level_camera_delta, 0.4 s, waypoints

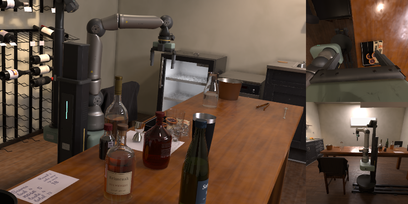R 72 284 2018, 0 100 0, 90 0 -43, 110. Base. Camera 1331, 2 24 97, 100 -8 0

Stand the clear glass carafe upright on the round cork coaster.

R500500500 B580500500
